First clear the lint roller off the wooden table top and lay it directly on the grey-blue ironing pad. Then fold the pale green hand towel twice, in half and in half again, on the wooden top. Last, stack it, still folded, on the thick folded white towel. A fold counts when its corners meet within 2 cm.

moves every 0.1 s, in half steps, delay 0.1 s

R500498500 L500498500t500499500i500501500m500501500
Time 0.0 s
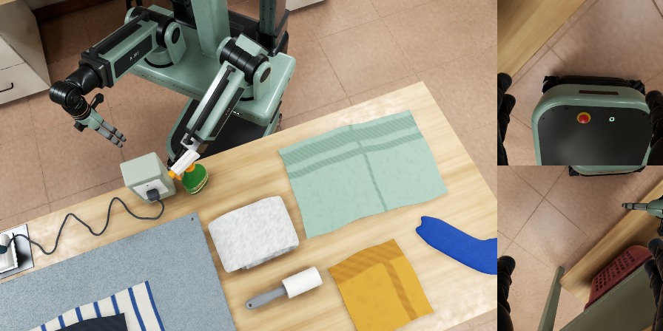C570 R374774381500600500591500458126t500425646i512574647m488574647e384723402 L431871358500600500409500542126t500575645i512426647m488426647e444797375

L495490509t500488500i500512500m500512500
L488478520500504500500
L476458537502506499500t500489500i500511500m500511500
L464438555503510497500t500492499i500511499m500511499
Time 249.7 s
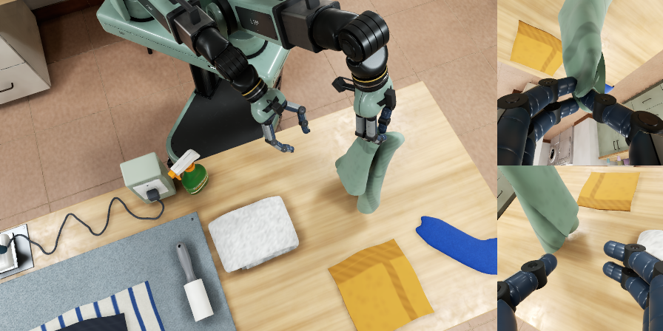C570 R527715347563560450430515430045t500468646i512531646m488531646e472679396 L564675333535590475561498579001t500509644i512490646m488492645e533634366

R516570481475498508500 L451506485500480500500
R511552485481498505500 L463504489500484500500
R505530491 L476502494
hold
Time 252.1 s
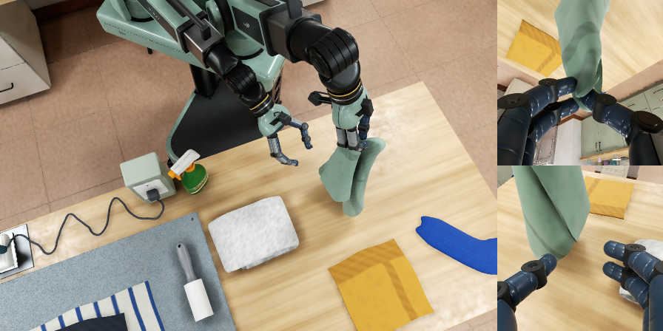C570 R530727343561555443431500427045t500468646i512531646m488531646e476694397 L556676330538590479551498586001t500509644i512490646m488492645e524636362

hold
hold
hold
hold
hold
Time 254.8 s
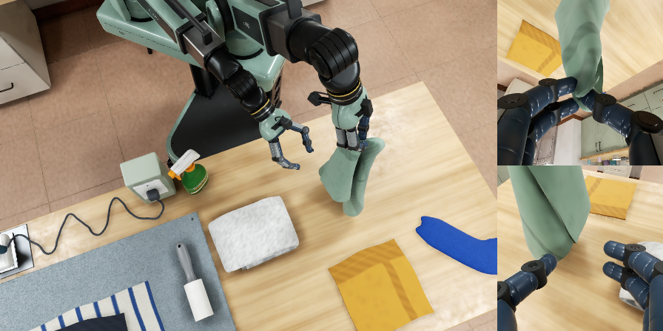C570 R531730340563555445434500425045t500468646i512531646m488531646e477696394 L555676330538590479551498586001t500509644i512490646m488492645e524636361

R519524460499490498500 L488496498
R521518466500494500500 L488496496
R522512470 L483496496
R524508480 L480498493
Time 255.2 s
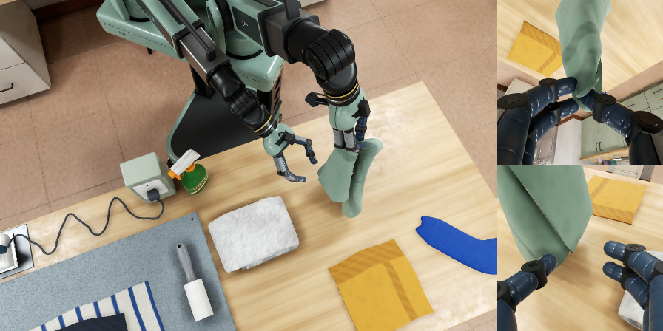C570 R535734333566554449439500421045t500468646i512531646m488531646e479700385 L554676330538590479551498586001t500509644i512490646m488492645e522636361

R523504489 L476498492
hold
R506498500
hold
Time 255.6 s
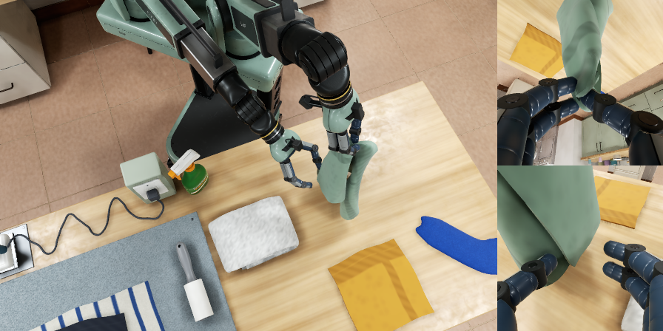C570 R539736331566555449439500421045t500468646i512531646m488531646e483701382 L551676328538590479551498586001t500509644i512490646m488492645e520636360

hold
hold
hold
hold
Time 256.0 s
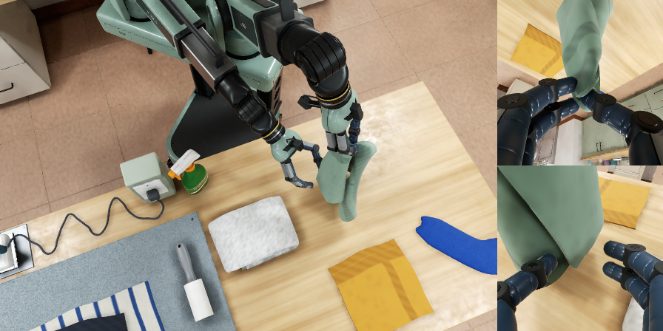C570 R539736331566555449439500421045t500468646i512531646m488531646e483701382 L550676328538590479551498586001t500509644i512490646m488492645e520636360

hold
hold
hold
hold
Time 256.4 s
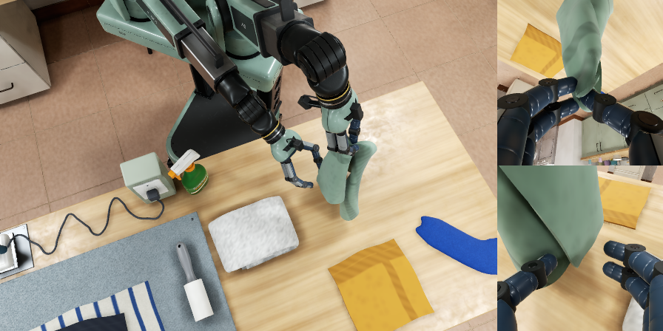C570 R539736331566555449439500421045t500468646i512531646m488531646e483701382 L551676328538590479551498586001t500509644i512490646m488492645e520636360

hold
hold
hold
hold
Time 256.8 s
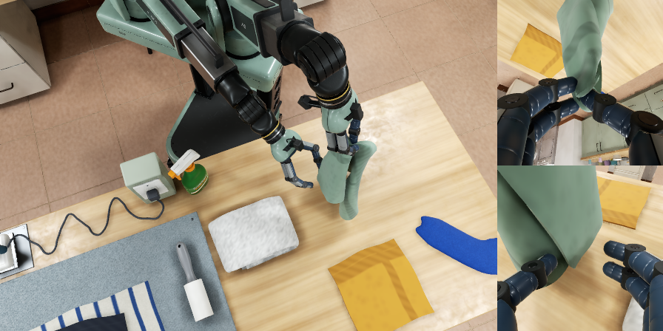C570 R539736331566555449439500421045t500468646i512531646m488531646e483701382 L551676328538590479551498586001t500509644i512490646m488492645e520636360

hold
hold
hold
hold
